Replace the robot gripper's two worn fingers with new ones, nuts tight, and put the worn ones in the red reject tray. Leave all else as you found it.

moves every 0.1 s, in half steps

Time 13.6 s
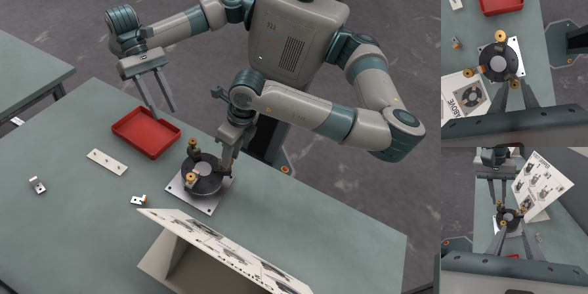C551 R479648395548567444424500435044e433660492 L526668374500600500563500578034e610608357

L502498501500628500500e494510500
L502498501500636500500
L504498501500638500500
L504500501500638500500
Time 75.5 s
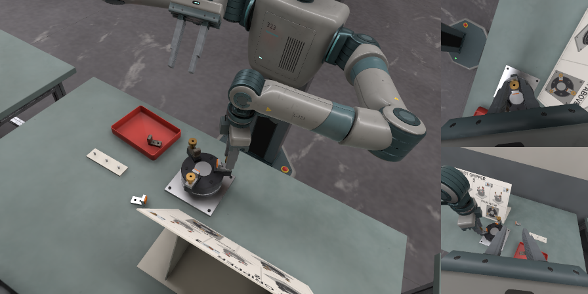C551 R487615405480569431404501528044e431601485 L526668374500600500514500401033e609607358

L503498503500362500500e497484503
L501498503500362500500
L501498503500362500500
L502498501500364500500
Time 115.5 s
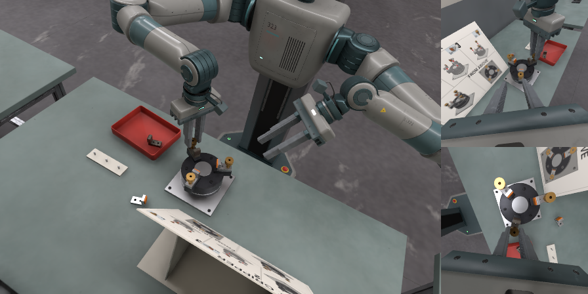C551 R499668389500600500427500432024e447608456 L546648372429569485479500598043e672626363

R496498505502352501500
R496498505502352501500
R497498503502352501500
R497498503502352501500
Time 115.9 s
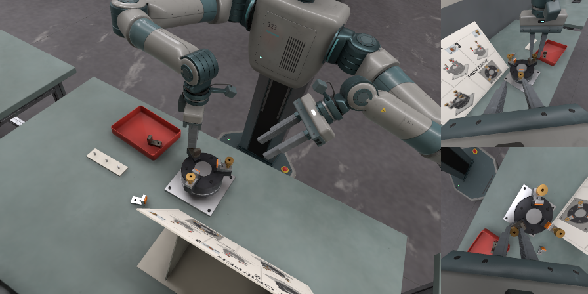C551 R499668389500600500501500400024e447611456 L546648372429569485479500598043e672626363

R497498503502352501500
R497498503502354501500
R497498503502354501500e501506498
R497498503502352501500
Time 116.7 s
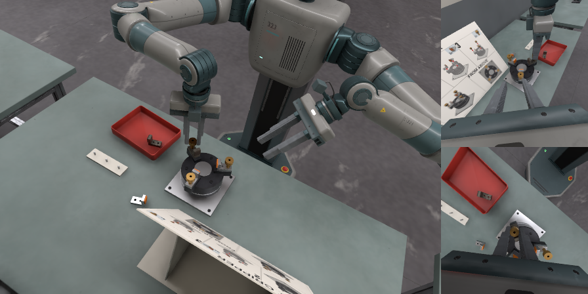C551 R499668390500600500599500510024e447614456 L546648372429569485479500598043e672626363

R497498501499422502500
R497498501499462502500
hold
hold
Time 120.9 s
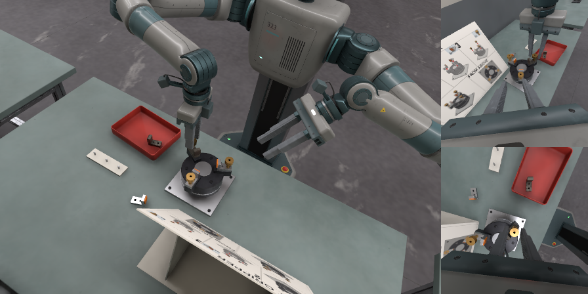C551 R498668389500600500535500594033e447600458 L546648372429569485479500598043e672626363

R501498503500502500500
hold
R499498502
R499498502500492500500
R499498502500454500500
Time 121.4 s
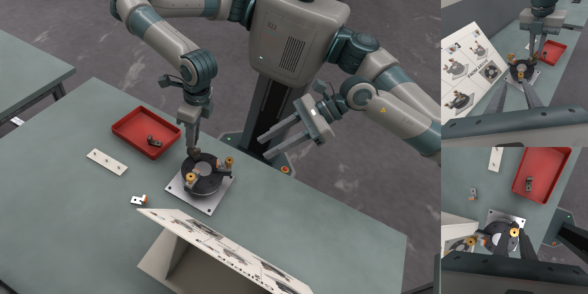C551 R498668389500600500535500594023e448600458 L546648372429569485479500598043e672626363

R499498502500408500500
R499498502500374500500
R499498502500360500500
R499498504500356500500
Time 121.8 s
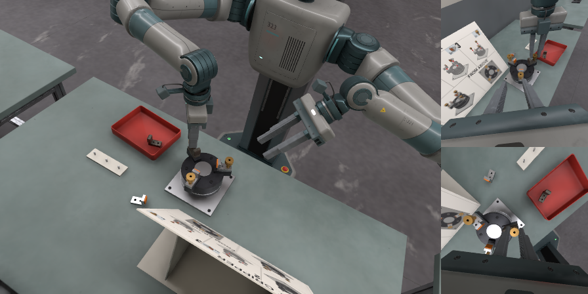C551 R498668389500600500477500597023e447602457 L546648372429569485479500598043e672626363

R499498504500354500500e499516497
R499498504502352501500
R499498504502352501500
R499498504502352501500
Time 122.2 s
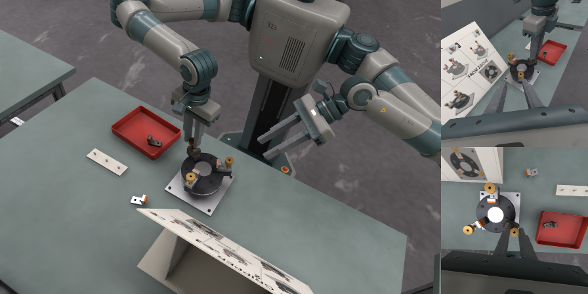C551 R499668389500600500413500549023e447605457 L546648372429569485479500598043e672626363

R499498504502352501500
R499498504502352501500
R499498504500352500500
R499498504500352500500
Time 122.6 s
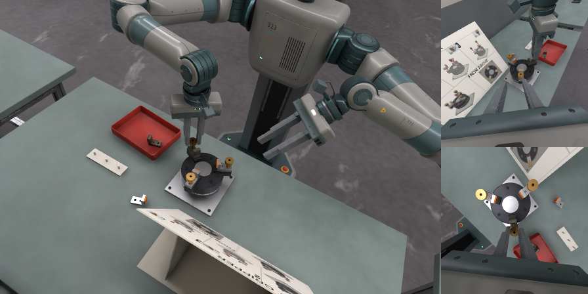C551 R499668389500600500405500468023e447608456 L546648372429569485479500598043e672626363

R499498504500352500500e501510496
R497498503500352500500
R497498503500352500500
R497498503502352501500
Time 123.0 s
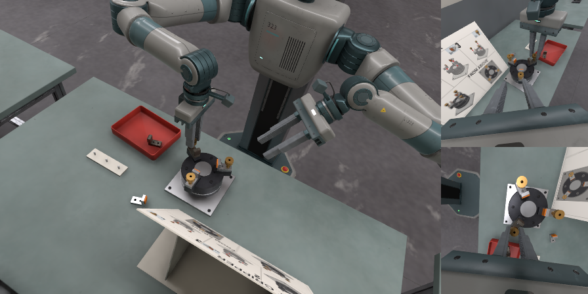C551 R499668389500600500460500408023e447610456 L546648372429569485479500598043e672626363

R497498503502352501500
R497498503502352501500
R497498503500352500500
R497498503500352500500
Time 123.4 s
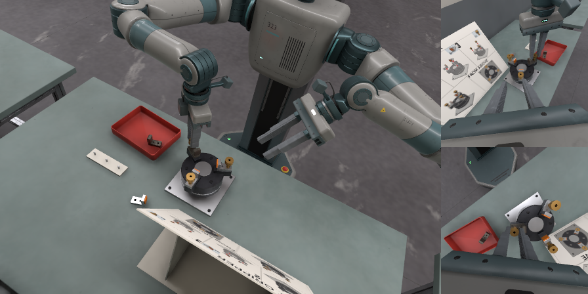C551 R499668390500600500541500409023e447612456 L546648372429569485479500598043e672626363

R497498503499352502500
R497498503499352502500
R497498501499352502500e504502495
R497498501499352502500
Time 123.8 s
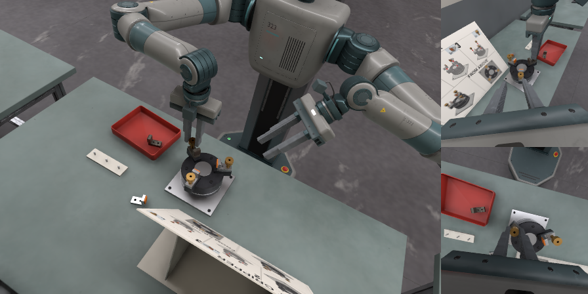C551 R499668390500600500595500470023e447614456 L546648372429569485479500598043e672626363

R497498501499360502500
R497498501499398502500
hold
hold
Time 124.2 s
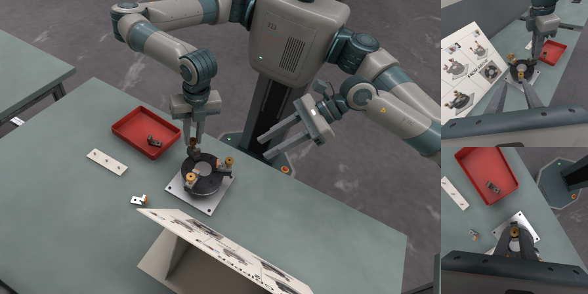C551 R499668390500600500595500531023e447614455 L546648372429569485479500598043e672626363

hold
hold
hold
R497498501499500502510
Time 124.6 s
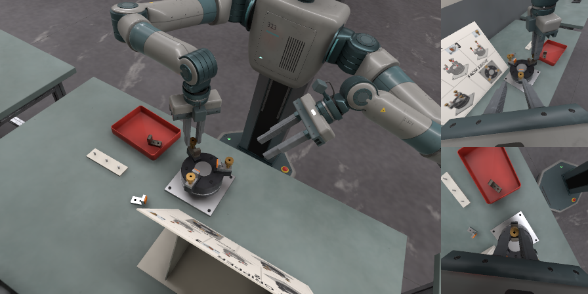C551 R499668390500600500594500534023e447615455 L546648372429569485479500598043e672626363

hold
R499498502
hold
R501498503500526500500
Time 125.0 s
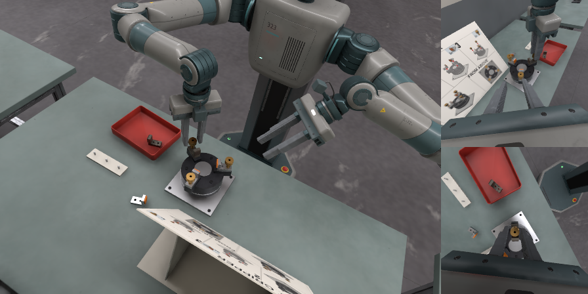C551 R498668389499600500594501534033e447614455 L546648372429569485479500598043e672626363

R501498503500570500500
R499498502500610500500
R499498504498634499500
R499498504498644499500
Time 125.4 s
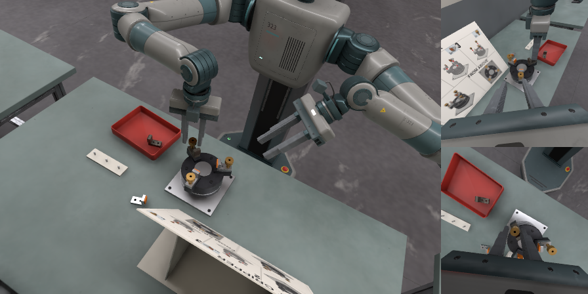C551 R498668389499600500597501476033e447614455 L546648372429569485479500598043e672626363

R499498504498648499500
R499498504500648500500
R501498503500648500500e503486499
R501498503500648500500
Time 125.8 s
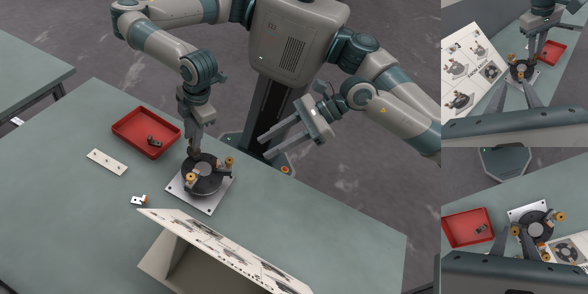C551 R498668389499600500547501412033e447612455 L546648372429569485479500598043e672626363

R501498503498648499500
R499498502498648499500
R499498504498648499500
R499498504498648499500
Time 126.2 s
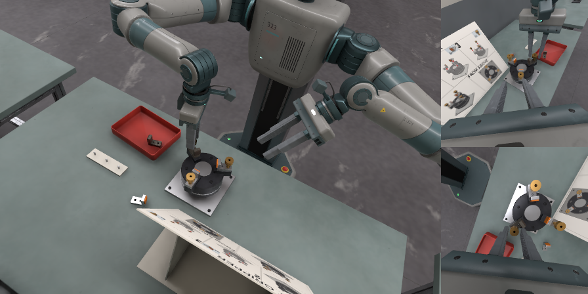C551 R499668389500600500466500406033e447610456 L546648372429569485479500598043e672626363

R499498504500648500500
R499498502500648500500e502486501
R499498502500648500500
R501498503497648501500
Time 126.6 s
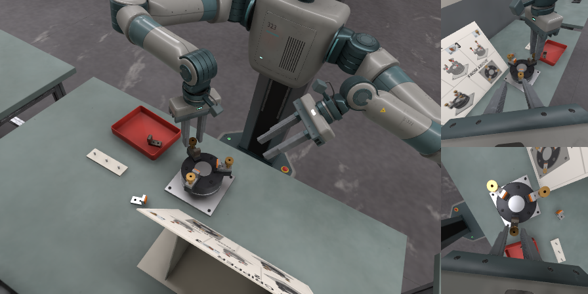C551 R498668389500600501408500462033e447608456 L546648372429569485479500598043e672626363

R500498504499648502500
R499498504497648501500
R499498502498648499500
R499498502498646499500e501484503
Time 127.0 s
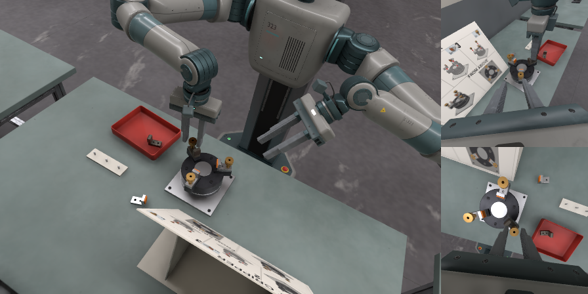C551 R499668389499600500410500543033e447606457 L546648372429569485479500598043e672626363

R499498504500646500500
R499498504500648500500
R500498504500648500500
R501498503498648499500
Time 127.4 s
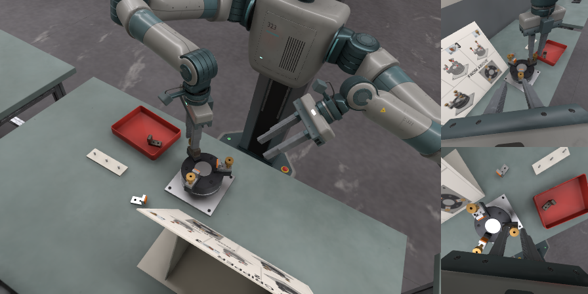C551 R498668389500600500471500596033e447603457 L546648372429569485479500598043e672626363

R499498502498648499500
R499498502500624500500
R499498504500578500500
hold
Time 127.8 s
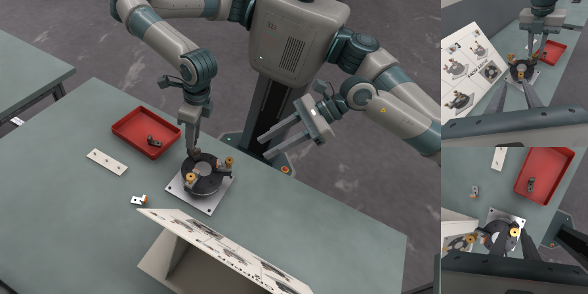C551 R499668389500600500533500595033e447600457 L546648372429569485479500598043e672626363

R499500504500512500500
R499498502500504500467
hold
hold
hold
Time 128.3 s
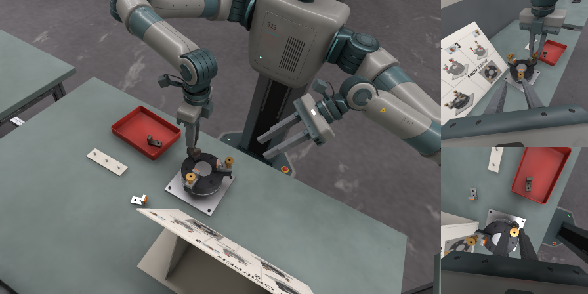C551 R498668390500600500536500593024e448600457 L546648372429569485479500598043e672626363

R499498502500474500500e503498497
R499498502500430500500
R499498502500390500500
R499498502500366500500
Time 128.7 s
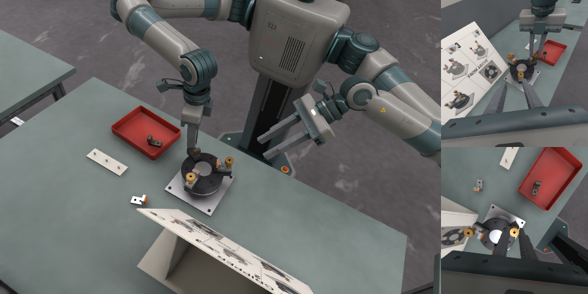C551 R498668389500600500506500600024e448601457 L546648372429569485479500598043e672626363

R499498502500356500500
R500498504500354500500
R500498504500352500500
R500498504500352500500
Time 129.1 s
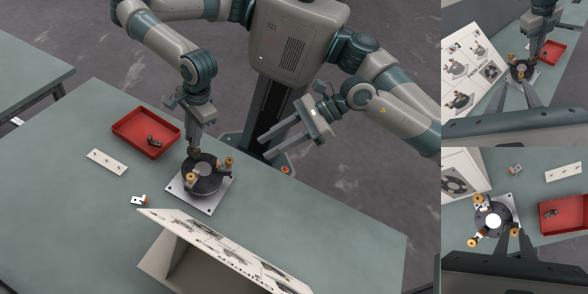C551 R499668389500600500432500573024e447604457 L546648372429569485479500598043e672626363

R500498504502352501500
R499498504502352501500
R499498504502352501500e502512494
R499498504502352501500
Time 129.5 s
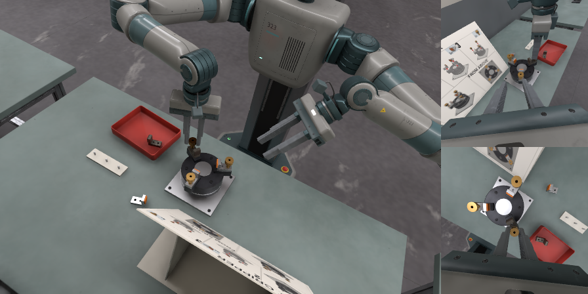C551 R499668389500600500400500498024e447607457 L546648372429569485479500598043e672626363

R498498506502352501500
R498498506502352501500
R498498506500352500500
R496498505500352500500
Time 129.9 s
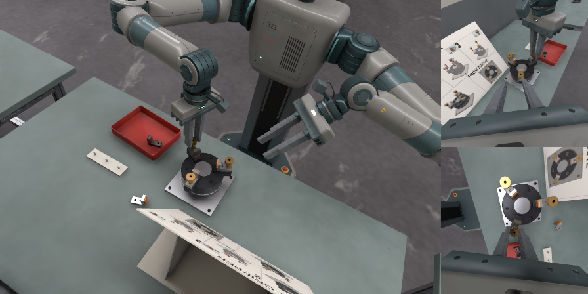C551 R499668389500600500434500425024e447609456 L546648372429569485479500598043e672626363

R497498503500352500500
R497498503502352501500
R497498503502352501500
R497498503500352500500e504504495
